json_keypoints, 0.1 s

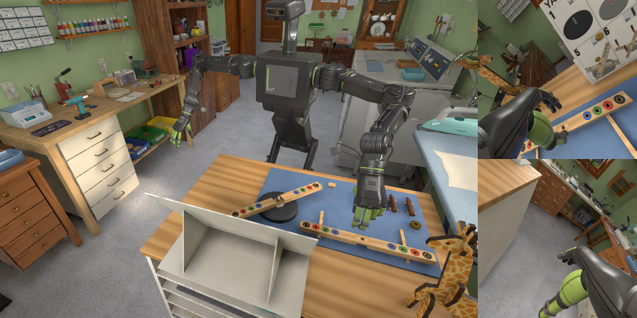R 395 -415 862, 0 0 -100, 100 0 0, 96, tips 15 -12 123, 21 106 124, 4 106 125, -13 107 122, -28 104 102. L 596 482 953, -1 0 -100, -96 -28 1, 44, tips 15 -18 124, 24 -76 125, 6 -76 125, -10 -40 66, -21 -39 59. Base. Camera 1193 465 1503, -69 -46 -56, -54 84 -3
{"right": {"points": [395.5, -414.6, 982.5, 337.3, -414.5, 862.6, 453.3, -414.6, 862.4], "thumb": [14.9, -12.1, 123.1], "index": [21.1, 105.7, 124.2], "middle": [3.9, 106.3, 125.3], "ring": [-12.5, 106.7, 121.6], "little": [-28.1, 104.4, 102.2]}, "left": {"points": [596.6, 482.3, 1072.9, 565.3, 472.9, 953.1, 626.4, 491.0, 952.6], "thumb": [14.6, -17.5, 124.1], "index": [24.0, -76.4, 125.4], "middle": [6.3, -76.2, 125.1], "ring": [-9.7, -40.2, 65.9], "little": [-21.5, -39.3, 59.2]}, "base": [0.0, 0.0, 0.000]}

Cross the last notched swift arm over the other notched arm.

{"right": {"points": [395.6, -414.7, 982.5, 337.5, -414.5, 862.6, 453.5, -414.7, 862.5], "thumb": [14.9, -12.0, 123.1]}, "left": {"points": [597.4, 508.9, 1052.6, 566.4, 502.3, 932.6, 628.5, 516.0, 932.6], "thumb": [14.5, -17.7, 124.1], "index": [24.0, -76.8, 125.3], "middle": [6.3, -76.8, 125.1], "ring": [-9.8, -40.2, 66.0], "little": [-20.9, -39.3, 58.7]}, "base": [0.0, 0.1, 0.000]}
